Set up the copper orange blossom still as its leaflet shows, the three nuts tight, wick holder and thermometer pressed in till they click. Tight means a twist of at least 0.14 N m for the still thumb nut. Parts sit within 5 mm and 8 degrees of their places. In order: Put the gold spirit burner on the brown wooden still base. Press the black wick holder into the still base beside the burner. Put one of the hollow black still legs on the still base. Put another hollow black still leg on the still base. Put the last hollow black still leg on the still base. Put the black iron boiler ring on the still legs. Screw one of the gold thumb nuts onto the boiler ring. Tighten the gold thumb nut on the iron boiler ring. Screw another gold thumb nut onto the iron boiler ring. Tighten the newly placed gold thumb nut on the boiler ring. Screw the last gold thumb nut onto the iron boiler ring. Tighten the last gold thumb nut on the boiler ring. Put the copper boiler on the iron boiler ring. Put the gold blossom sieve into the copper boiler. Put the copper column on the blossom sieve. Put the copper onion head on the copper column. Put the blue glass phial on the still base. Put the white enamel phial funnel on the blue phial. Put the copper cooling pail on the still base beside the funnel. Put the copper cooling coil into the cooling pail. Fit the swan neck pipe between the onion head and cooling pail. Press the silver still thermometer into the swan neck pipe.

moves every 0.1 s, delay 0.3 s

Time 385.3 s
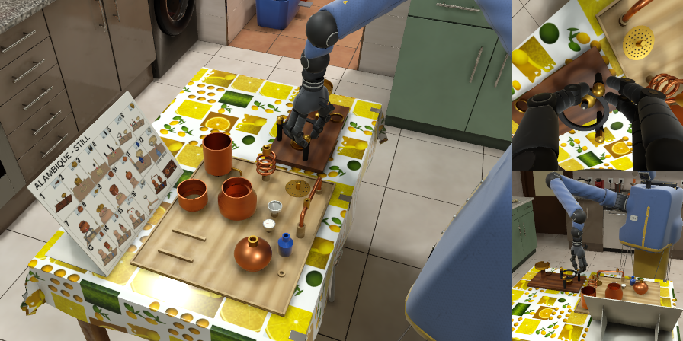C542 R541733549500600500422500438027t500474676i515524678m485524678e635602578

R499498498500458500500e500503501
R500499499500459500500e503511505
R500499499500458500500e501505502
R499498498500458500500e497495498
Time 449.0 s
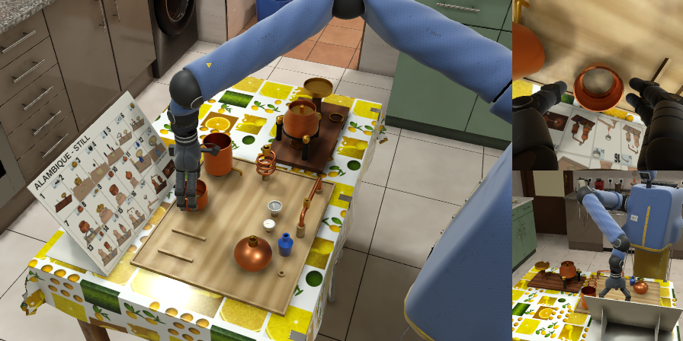C542 R457746504500600500492500400107t500435676i515564678m485564678e555615530

Rt500507500i500495500m500495500
hold
Ri500494500m500494500
Rt500501500i500495500m500494500
Ri500495500m500495500
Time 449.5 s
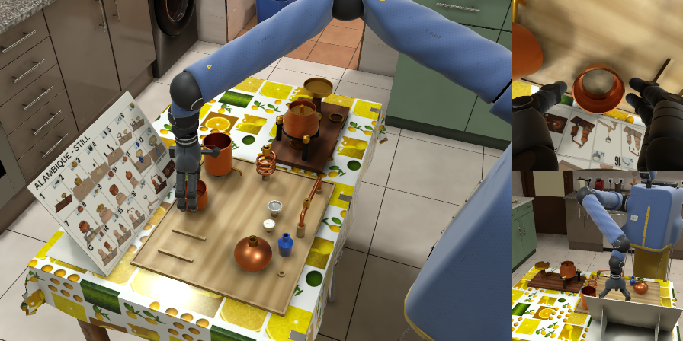C542 R457747504500600500492500400104t500436676i515563678m485563678e555616530

Rt500501500i500495500m500494500
Rt500503500i500495500m500495500
Rt500504500i500495500m500495500
Rt500504500i500495500m500495500
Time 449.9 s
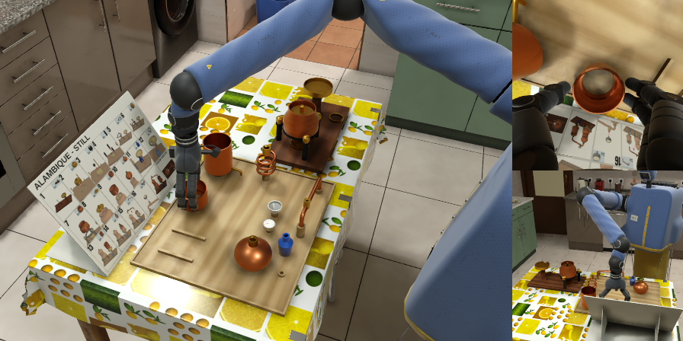C542 R457747504500600500492500400093t500441676i515557678m485556678e555616530

Rt500505500i500495500m500495500
Rt500505500i500495500m500495500
Rt500505500i500495500m500499500
Rt500504500i500497500m500497500
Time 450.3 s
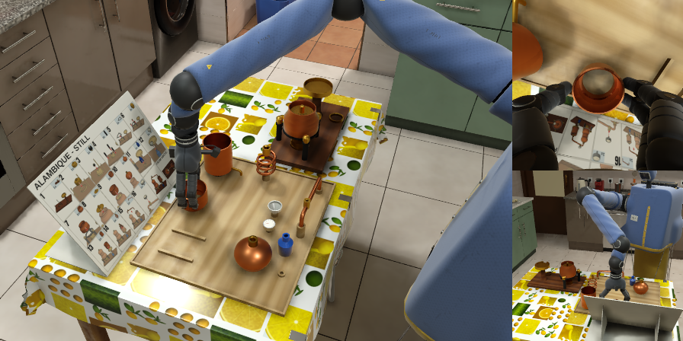C542 R457747504500600500492500400085t500444676i515552678m485551678e555616530

Rt500510499i500493499m500492499
Rt500516499i500488499m500488499
Rt500517499i500487499m500487499
Rt500518498i500486499m500486499
hold
Rm500486498
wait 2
R501496498
R501492498
R500485498
R500479498e501488495
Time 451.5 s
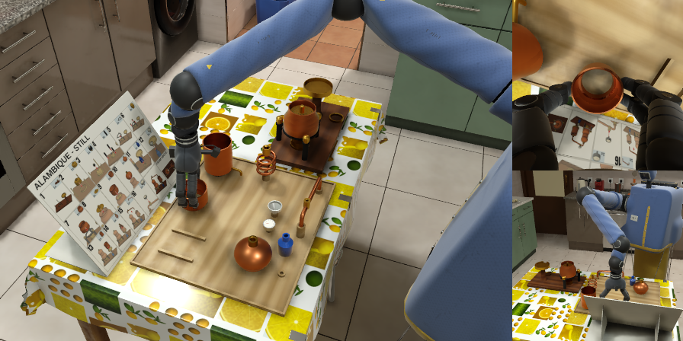C542 R457747504500600500492500400076t500449677i515547678m485547678e555616530

R500472499
R501466499
R501463499
R501462499
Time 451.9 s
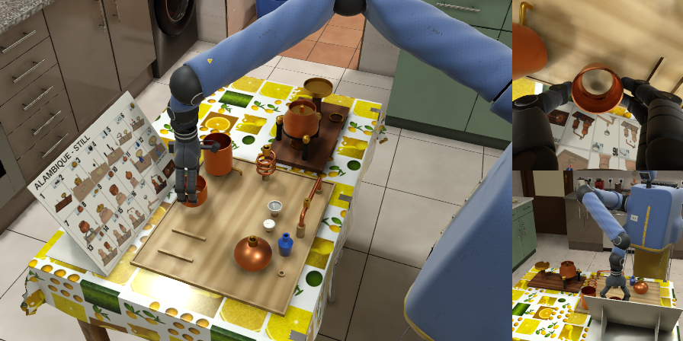C542 R457742504500600500492500400076t500449677i515547678m485547678e556612530

R500462499e505480493
R500462500e504480492
R500464500e504482492
R501465500
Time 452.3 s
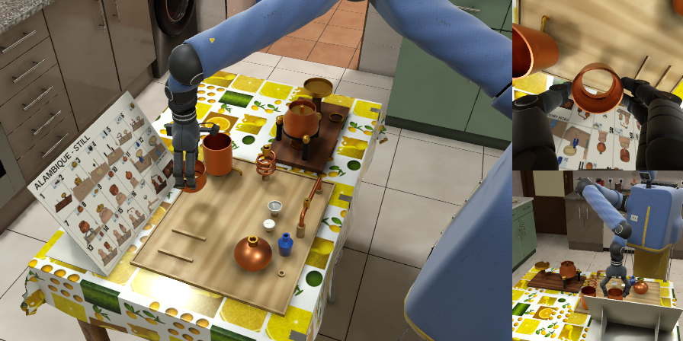C542 R457726504500600500492500400076t500449677i515547678m485547678e559603529

R504469502
R508474505
R514478510
R520481514
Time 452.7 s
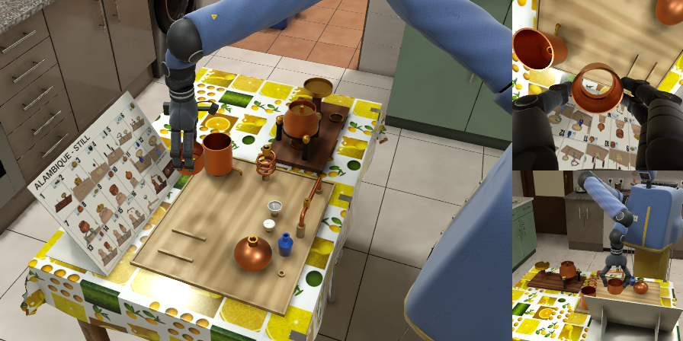C542 R457710504500600500492500400076t500449677i515547678m485547678e563593526

R526487519
R531492522e526491522
R534497526e528493524
R535499528e529496526
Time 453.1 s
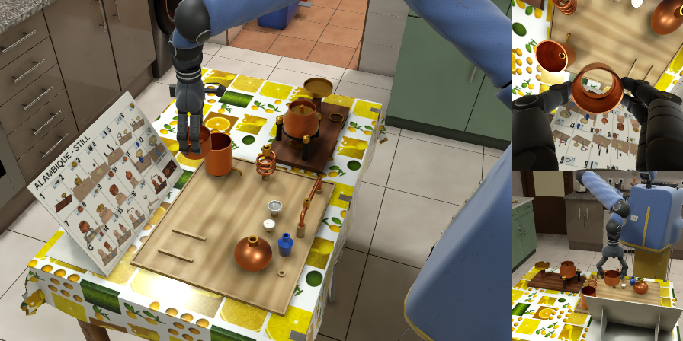C542 R463701509500600500492500400076t500449677i515547678m485547678e570586530

R536498528e531497526
R537496526e533497524
R539497526e534498523
R539498526e534498522
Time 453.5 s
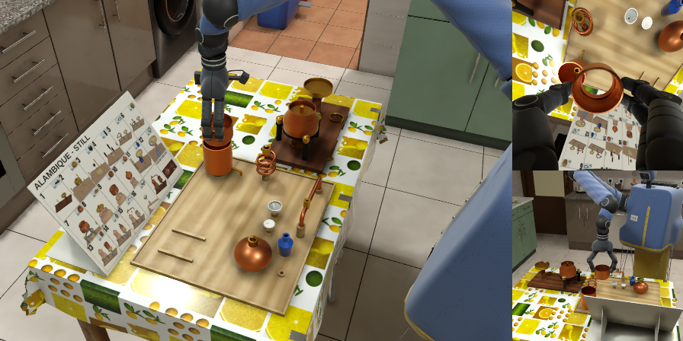C542 R478700520499600500492500400076t500449677i515547678m485547678e583583542

R538498527e534498521
R538498528e534499520
R537498529e534500518
R536499529e534501516
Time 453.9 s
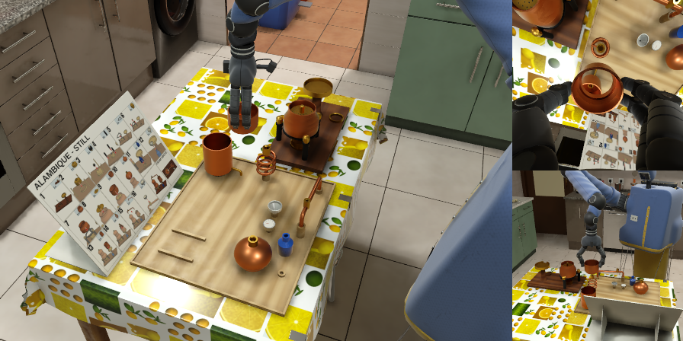C542 R495699533499600500492500400076t500449677i515547678m485547678e600580552

R536498528e534501515
R536497527e534501514
R536498526e534502513
R534499524e532503512
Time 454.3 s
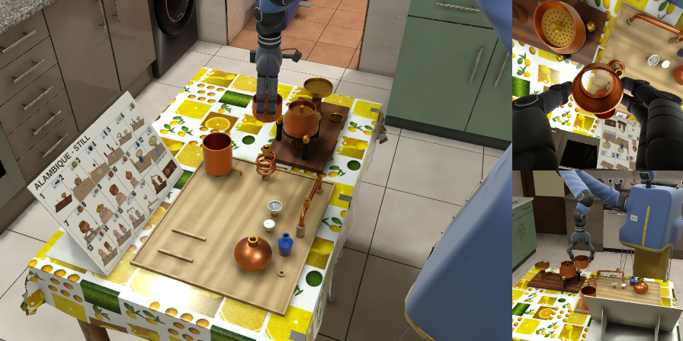C542 R512699546499600500492500400076t500449677i515547678m485547678e617579561

R530499522e528503510
R525500519e523503508
R517502513e514504506
R511504507
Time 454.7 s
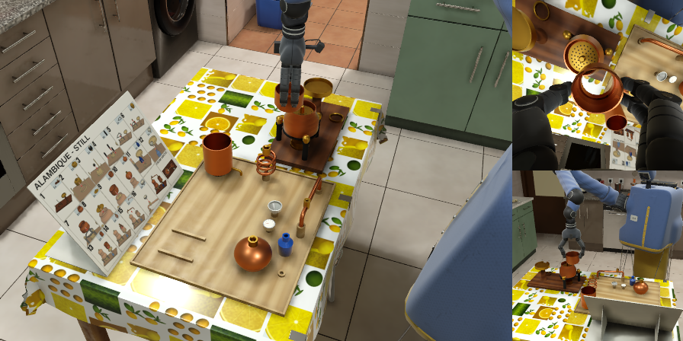C542 R528699559499600500492499400076t500449677i515547678m485547678e633580567

R506507503
R503509501
R501508499
R500506498
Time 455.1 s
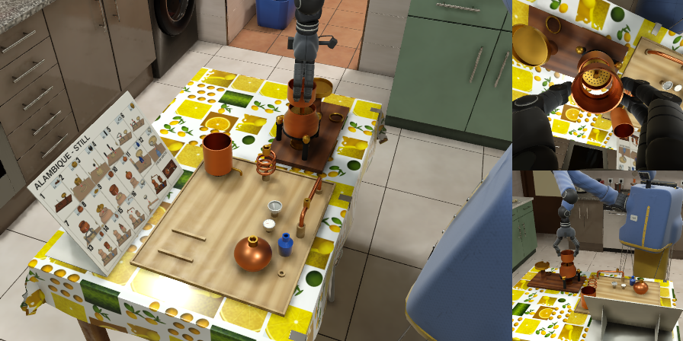C542 R536700565499600500492500400076t500449677i515547678m485547678e641581569

hold
hold
hold
R500498499
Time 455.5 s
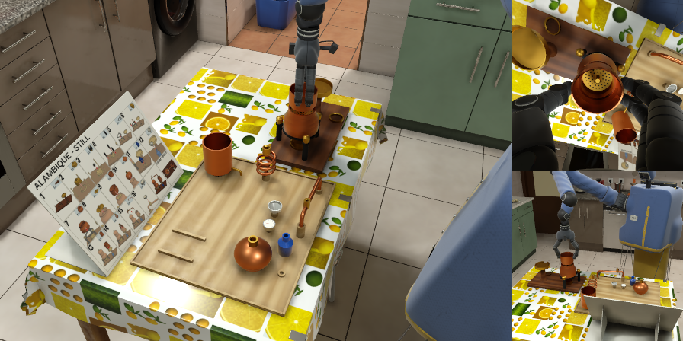C542 R537705566500600500492500400076t500449677i515547678m485547678e641583571

R500499499
R500501498
R501503498
R501504498
R500504498
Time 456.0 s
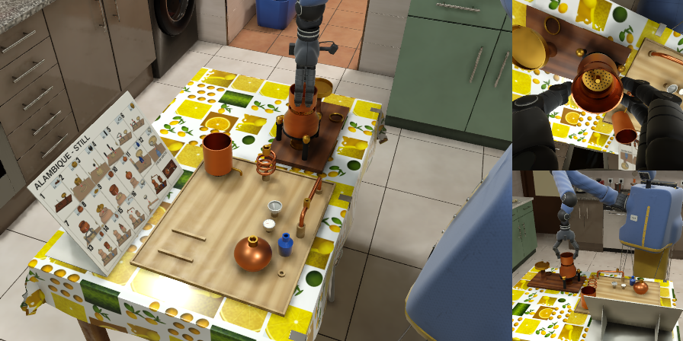C542 R537705566500600500492500400076t500449677i515547678m485547678e641583571

R500503498
R500502499
R500503499
R500503499
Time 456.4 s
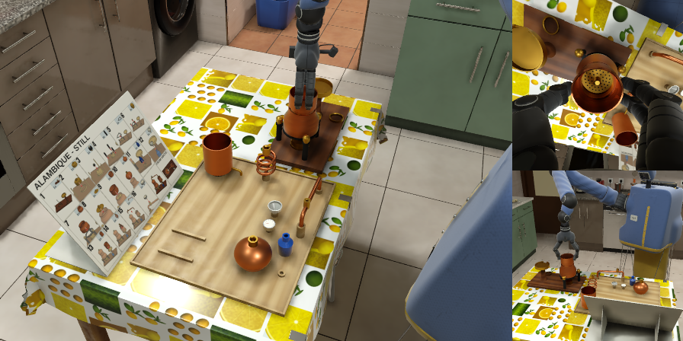C542 R537708566500600500492500400076t500449677i515547678m485547678e641585571

R500502498
R500502498
hold
hold
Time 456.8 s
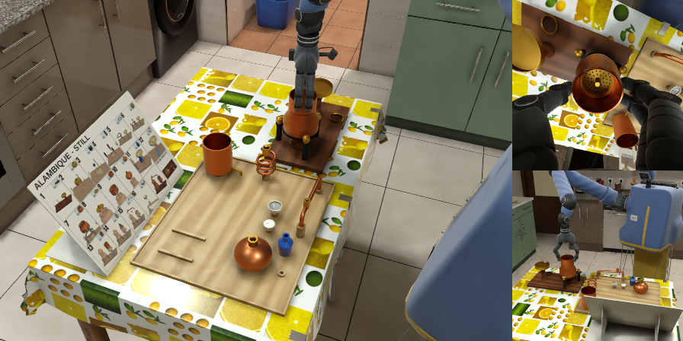C542 R537710566500600500492500400076t500449677i515547678m485547678e640586572

Rt500513499i500490499m500490499
Rt500504500i500497500m500497500
Rt500499500i500501500m500501500
Rt500498500i500502500m500502500
Rt500497500i500503500m500503500
Rt500496500i500504500m500504500
Rt500489500i500513500m500513500
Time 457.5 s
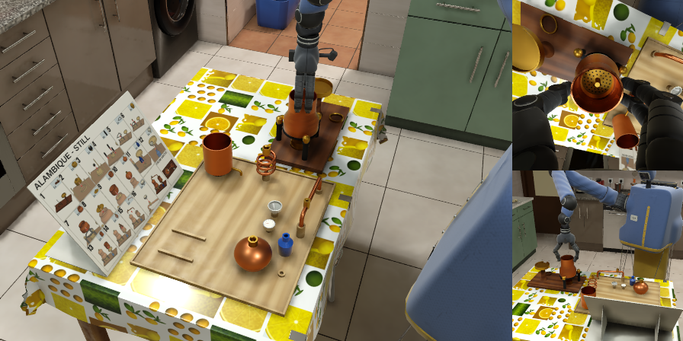C542 R537710566500600500492500400079t500447677i515549678m485548678e640586572

Ri500513500m500513500
Rt500494500i500509500
hold
hold
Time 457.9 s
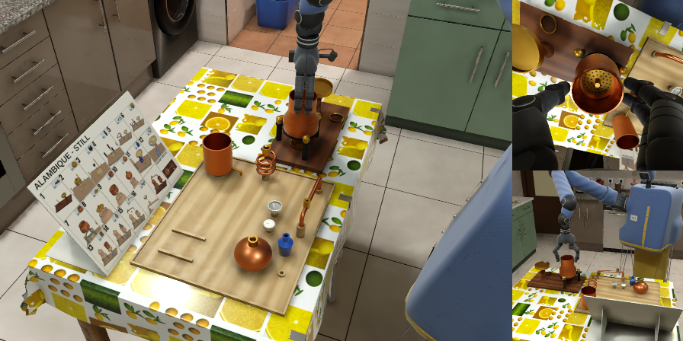C542 R537711566500600500492500400096t500439677i515557678m485557678e640586572

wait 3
R500496499t500493500i500507500m500508500
R500491499t500491500i500509500m500509500e500496497
R500483498e502492495
R499477497e503491495
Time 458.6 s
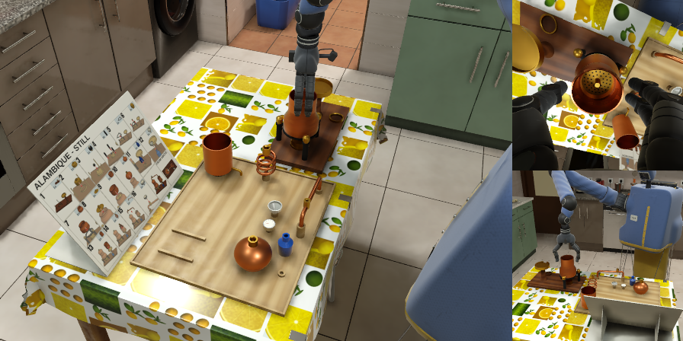C542 R537710566500600500492500400106t500435677i515563678m485563678e640586572

R499475496e502490495
R497475492m500501500e500489494
R494482481
R490490469500499500500
